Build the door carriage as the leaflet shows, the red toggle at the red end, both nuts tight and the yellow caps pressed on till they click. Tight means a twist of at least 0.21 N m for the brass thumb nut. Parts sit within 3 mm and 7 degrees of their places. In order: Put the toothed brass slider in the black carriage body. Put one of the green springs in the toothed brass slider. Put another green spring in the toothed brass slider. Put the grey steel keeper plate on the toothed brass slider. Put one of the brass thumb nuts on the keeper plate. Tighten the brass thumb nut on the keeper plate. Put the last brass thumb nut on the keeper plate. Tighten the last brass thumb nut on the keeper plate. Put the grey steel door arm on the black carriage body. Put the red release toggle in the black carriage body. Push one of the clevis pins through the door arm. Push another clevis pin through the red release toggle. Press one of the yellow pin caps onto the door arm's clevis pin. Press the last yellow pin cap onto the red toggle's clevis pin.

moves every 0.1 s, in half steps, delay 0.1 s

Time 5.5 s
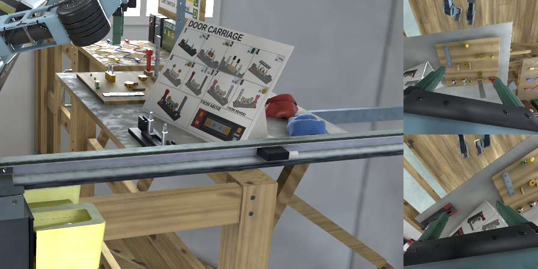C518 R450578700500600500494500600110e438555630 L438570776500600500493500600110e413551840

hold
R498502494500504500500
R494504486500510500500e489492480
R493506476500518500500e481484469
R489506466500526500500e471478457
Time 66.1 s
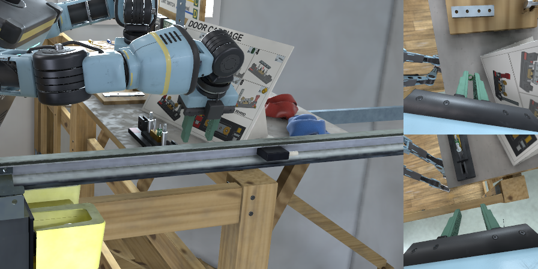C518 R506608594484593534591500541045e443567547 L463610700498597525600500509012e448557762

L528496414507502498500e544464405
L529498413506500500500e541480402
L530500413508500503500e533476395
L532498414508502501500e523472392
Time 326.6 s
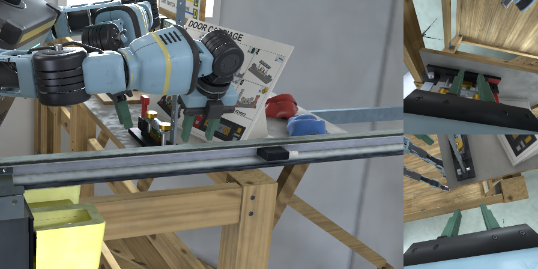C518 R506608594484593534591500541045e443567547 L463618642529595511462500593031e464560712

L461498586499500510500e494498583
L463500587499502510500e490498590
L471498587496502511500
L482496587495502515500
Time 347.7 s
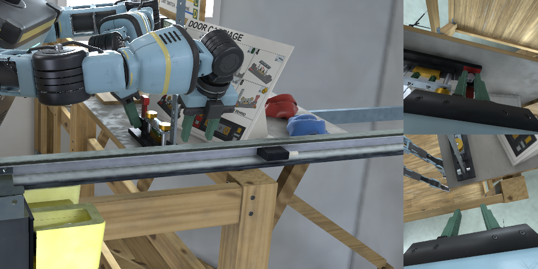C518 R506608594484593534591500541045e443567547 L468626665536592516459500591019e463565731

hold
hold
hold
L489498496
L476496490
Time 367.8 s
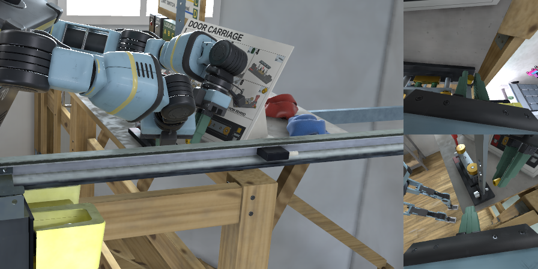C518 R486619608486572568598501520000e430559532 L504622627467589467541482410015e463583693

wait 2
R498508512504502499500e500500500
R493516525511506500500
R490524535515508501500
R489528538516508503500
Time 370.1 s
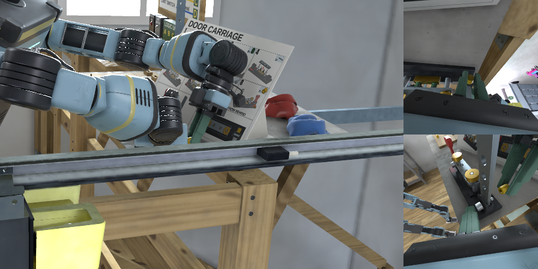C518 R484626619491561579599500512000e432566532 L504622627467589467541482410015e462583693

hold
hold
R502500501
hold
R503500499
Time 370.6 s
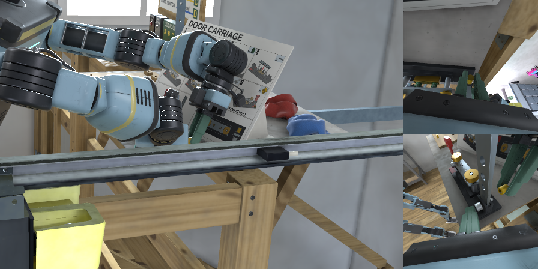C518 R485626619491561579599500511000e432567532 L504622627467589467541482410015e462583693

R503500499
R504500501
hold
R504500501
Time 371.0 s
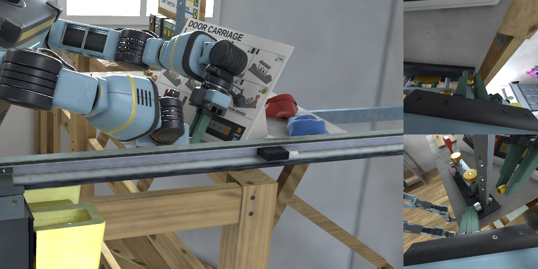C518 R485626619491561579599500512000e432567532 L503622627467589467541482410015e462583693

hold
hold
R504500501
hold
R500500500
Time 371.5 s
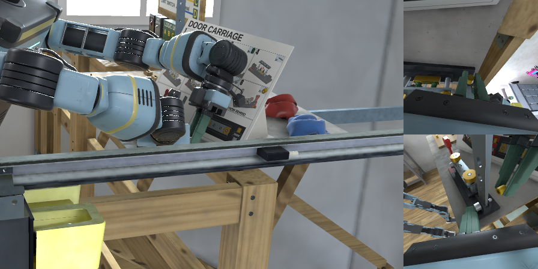C518 R485626620491561579599500512000e433567533 L503622627467589467541482410015e462583693

hold
hold
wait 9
L498504499
L496508499
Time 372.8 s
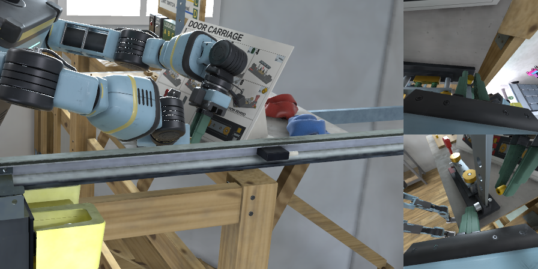C518 R485626620491561579599500512000e432567533 L503622627467589467541482410015e462583693

L496510499499500502500
L496510499
L494510498499500502500
L494510498
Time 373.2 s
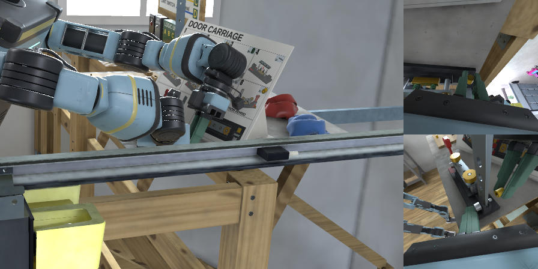C518 R485626620491561579599500512000e432567533 L503624626466588467541482410015e462585693

L494510498499500502500
L496510501
L497506501
hold
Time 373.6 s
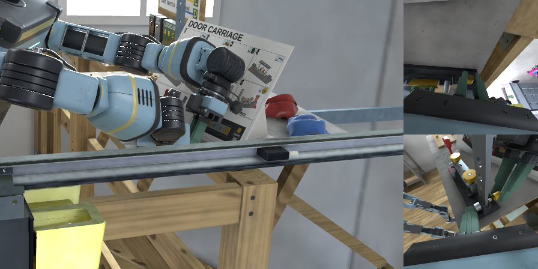C518 R485626620491561579599500512000e432567533 L501626626466588467541482411015e462587694

hold
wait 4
L499500497
L497502497
L497502497
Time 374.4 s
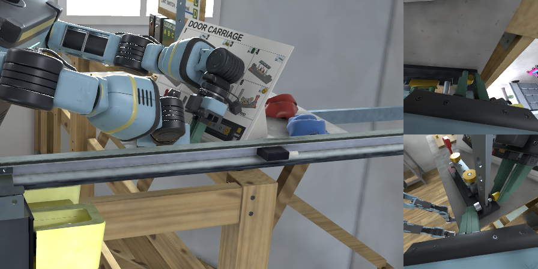C518 R485626620491561579599500512000e432567533 L501627626466588467541482411015e462587694

L496502499
hold
hold
hold
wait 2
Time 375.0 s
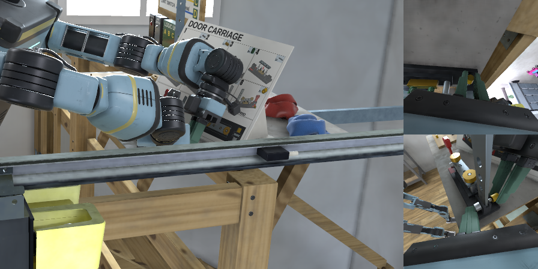C518 R485626620491561579599500512000e432567533 L500627626466588467541482411015e462587695

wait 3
L499500497
hold
L496500499
hold
L496500499
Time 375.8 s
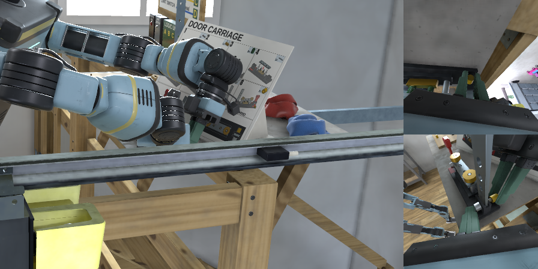C518 R485626620491561579599500512000e432567533 L500627625466588467541482411015e462588695

hold
L496500499
L496500499
L496500499
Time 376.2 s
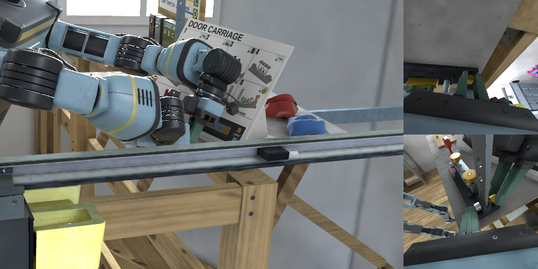C518 R485626620491561579599500512000e432567533 L499627625466588467541482411015e463588695

L496500499
hold
L499502497
L497502497
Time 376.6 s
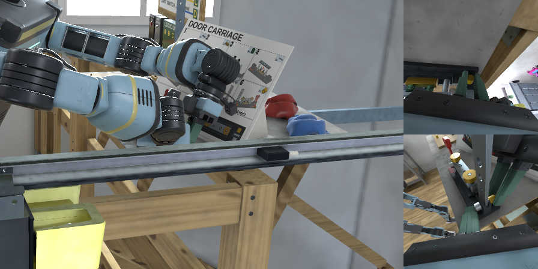C518 R485626620491561579599500512000e432567533 L499627625466588467541482411015e463588696

hold
L498500499
L498498499
L496498499
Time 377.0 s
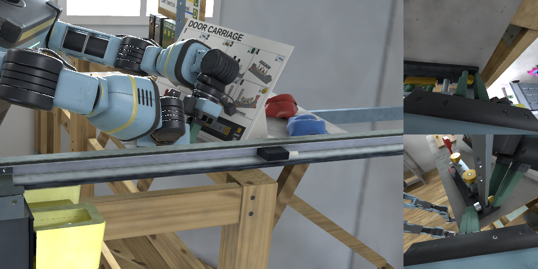C518 R485626620491561579599500512000e432567533 L498627624466588467541482411015e463589696

hold
L496500499
L495500496
L495500496
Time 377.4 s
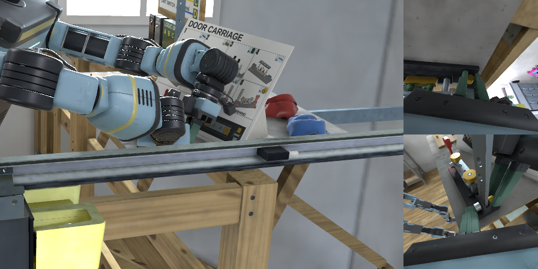C518 R485626620491561579599500512000e432567532 L498627624466588467541482411015e463589697

L495500496
L493500495
hold
R500500500500500500500 L500500500
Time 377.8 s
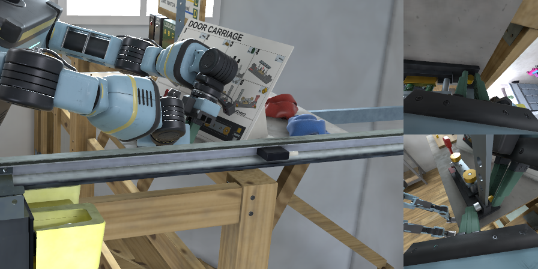C518 R485626620490561579599500512000e432567532 L497627624466588467541482411015e463589697

hold
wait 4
L499500497
hold
hold
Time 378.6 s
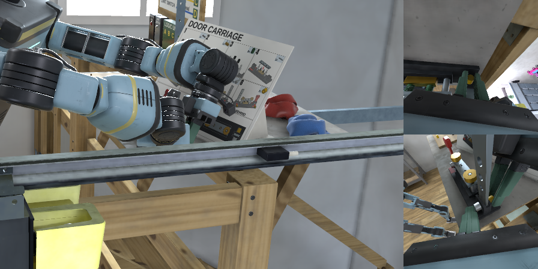C518 R485626619490561579599500512000e432567532 L497627624466588467541482410015e463589697

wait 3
L501500498
hold
L503500499
L503500499500500500500
L504500499
hold
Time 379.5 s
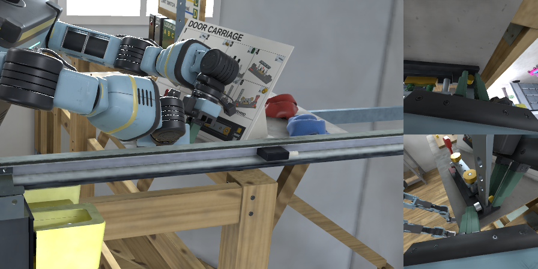C518 R485626620491561579599500512000e432567533 L498627624465588467540483410015e462589696

L504500501
hold
L506500502
hold
L500500500500500500500
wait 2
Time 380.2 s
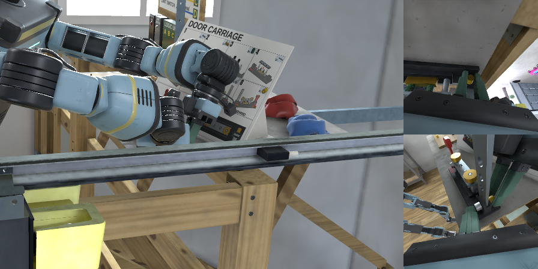C518 R485626619491561579599500512000e432567532 L498627624465588467540483410015e462589696

hold
hold
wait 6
L503500499500498500514
L503500499500498500513
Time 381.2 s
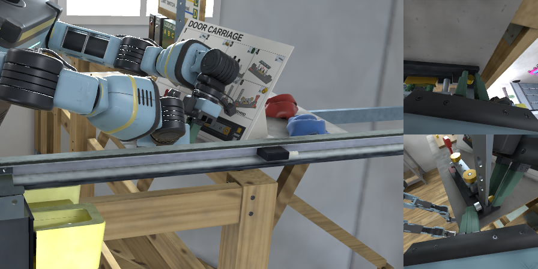C518 R485626619491561579599500512000e432567533 L498627624465588467540483410015e462589696

L500500500500500500500
hold
L500500500
hold
hold
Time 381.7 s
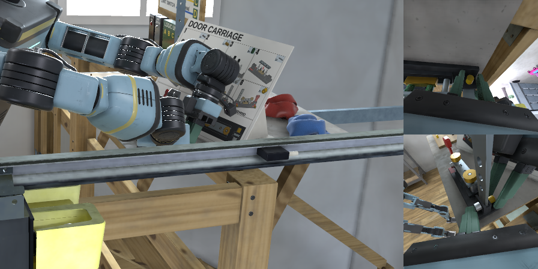C518 R485626620491561579599500512000e432567533 L498627624465588467541483410028e462589696

L500498500
L503486503
L506472506
L507460509
L507452509
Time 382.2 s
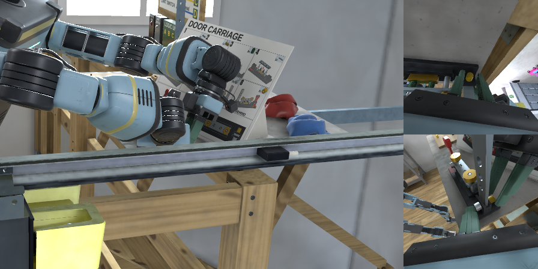C518 R485626620491561579599500512000e432567533 L499623625465588467541483410028e463586696

L507456509
L506470506
L503484503
L500494500500502500500
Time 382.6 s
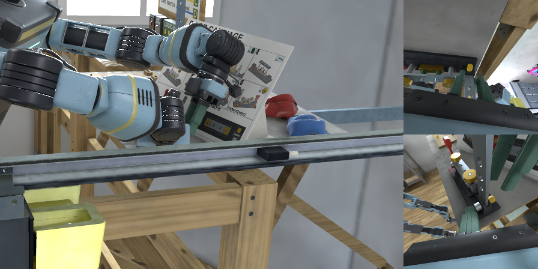C518 R485626620491561579599500512000e432567533 L500615627465588467541483410028e463582695

L500500500
hold
L499500504
L495494515501496498500
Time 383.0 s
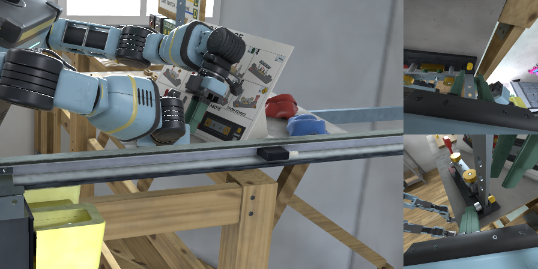C518 R485626619491561579599500512000e432567533 L500615627465588467540483410028e463581695

L489488532502494494500
L481478555503490492500
L473472571503488491500e509512607
L470466580503486491500
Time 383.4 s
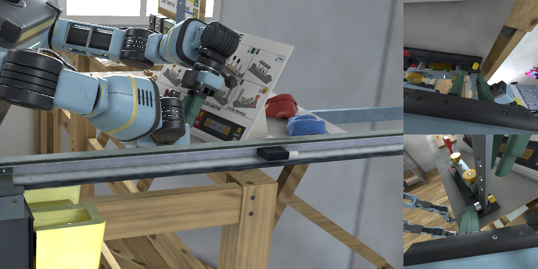C518 R485626619491561579599500512000e432567532 L497611635471590467544482412028e465585712

L467466582503486491500
L469464582503484491500
L471466583503486491500e486484595
L470476587507488492500e480474595
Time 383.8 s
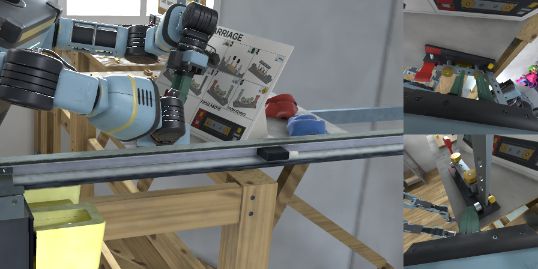C518 R485626619491561579599500512000e432567532 L491605651481592466552480417028e464586728

L467486588509488493500e475480589
L463496589511490493500
L459504587513492494500
L459508587515492493500e461478580
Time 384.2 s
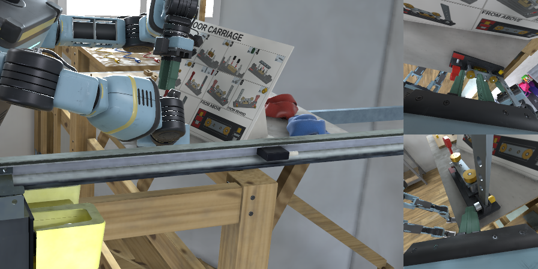C518 R485626619491561579599500512000e432567532 L483602672491595472558482421028e457582752

L461512588515492493500e455472580
L460510590515494495500e453486573
L460508590514494496500e451496568
L463510593515494495500e444498569
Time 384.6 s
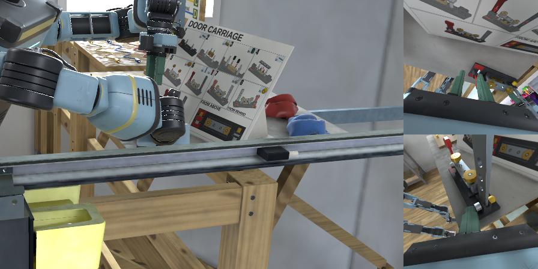C518 R485626620491561579599500512000e432567532 L475604688497598481561486422028e450579765

L468510597513494494500e436496569
L474512599512494496500
L478510598512496496500
L483510596512496496500
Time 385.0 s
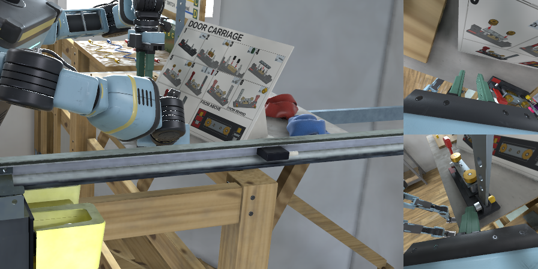C518 R485626620491561579599500512000e432567532 L468606709502599490564491424028e436578779

L483512596512496496500
L483514596514496496500
L485514598514498496500
L485514597513498494500
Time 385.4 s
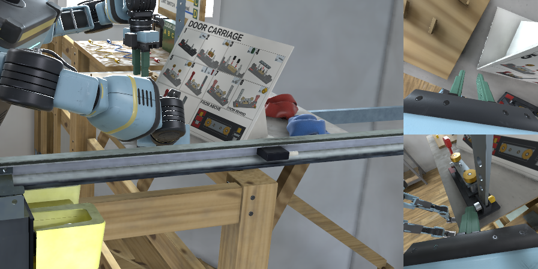C518 R485626619491561579599500512000e432567532 L463609732506600500566496425028e415578792

L488512595513498492500
L492512588517500487500
L499512582519504481500
L500512578521506476500
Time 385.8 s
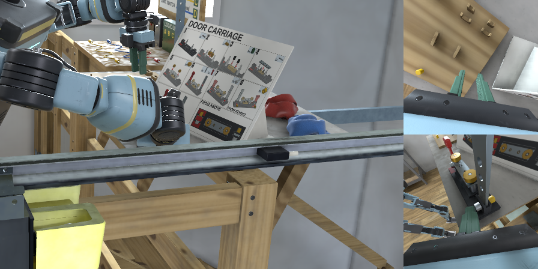C518 R485626620491561579599500512000e432567532 L461611750512599509567499426028e402577797

L503510577523506472500
L501510575523508472500
L501508575521508471500
L503508575521508471500e411484494
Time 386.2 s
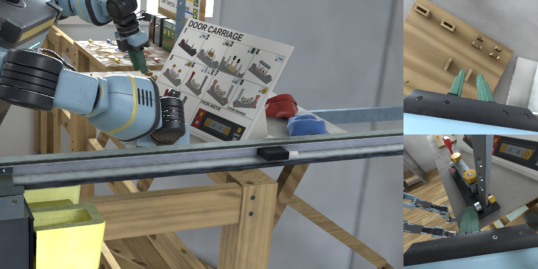C518 R485626619491561579599500512000e432567532 L462614768534591525562499421028e378571799

L503508575520508473500e417484490
L501508568520508473500e420482487
L496508560520512473500e422484481
L490504545516516474500
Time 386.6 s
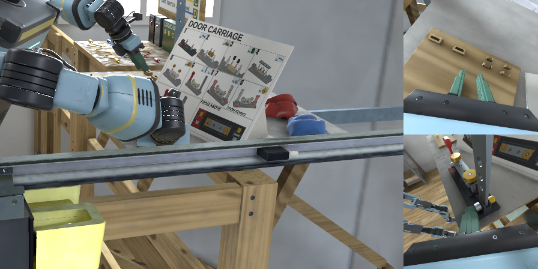C518 R485626620491561579599500512000e432567532 L462616782550579534558499418028e365569797

L485502531511520474500
L482502521511524474500
L479502518510526476500
L478500515510526476500
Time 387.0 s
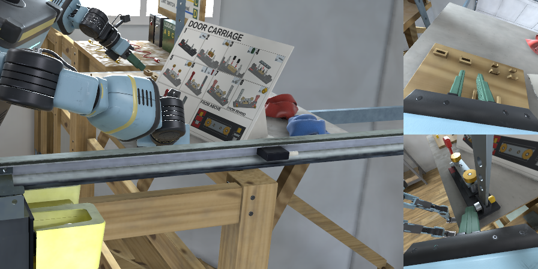C518 R485626619491561579599500512000e432567532 L459617791571562532542498409028e344566789

L478498514509524475500
L476500507508526477500
L473502499507528481500
L468504482503530484500
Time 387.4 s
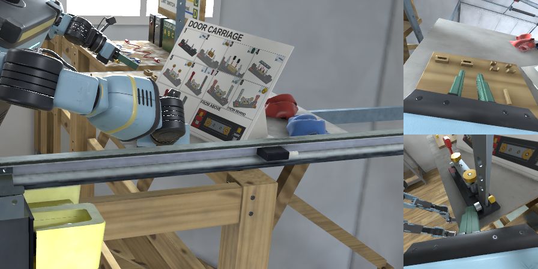C518 R485626620491561579599500512000e432567532 L454617793586547521524499403028e331568781

L463506466500532487500
L458506456499534491500
L460504456501534492500
L476502472499522496500
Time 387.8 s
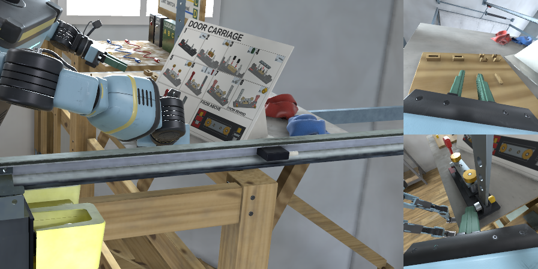C518 R485626619491561579599500512000e432567532 L445618785592539500500499400028e325563775

hold
L501500498
hold
L497500497500502500500e502494501
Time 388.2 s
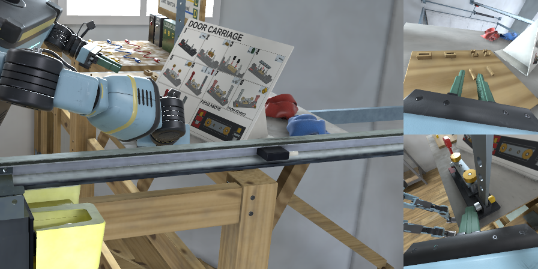C518 R485626620490561579599500512000e432567532 L443618783592538494494499400028e325562774

L484502480499514496500e501482496
L467506461498528493500e499474491
L458506451499534491500e498474489
L456504451501534492500e499478491
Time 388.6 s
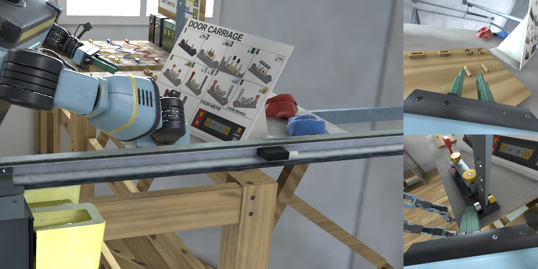C518 R485626620490561579599500512000e432567533 L440619779592536484484498401028e325559773

L460506458500532494500
L466506465498528495500
L476506472498520495500
L483504481499514496500
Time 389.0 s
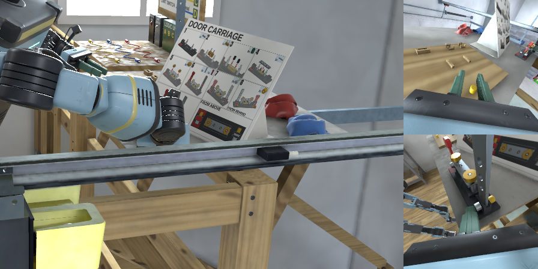C518 R485626619491561579599500512000e432567532 L431620769588531463462499408028e325555772

L491502490501508498500
hold
hold
L500500500
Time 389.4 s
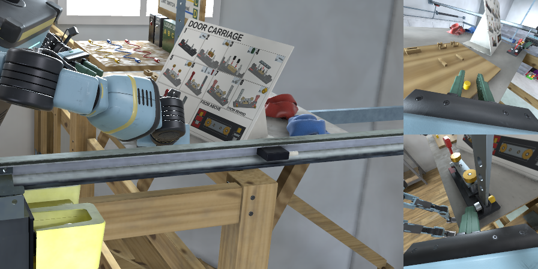C518 R485626619491561579599500512000e432567533 L429620767586529457455500410028e325555772

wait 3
L500504500
L501508503
L503510503
L501512503
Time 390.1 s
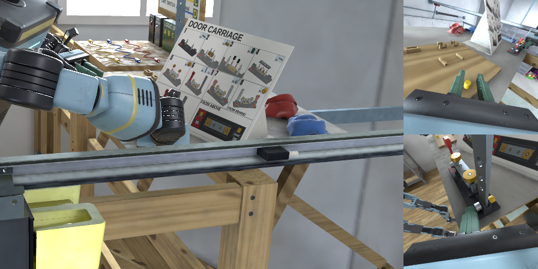C518 R485626619491561579599500512000e432567533 L429622767586529457455500410028e326556773

L501512503
L501512503
L499512502
L499512502
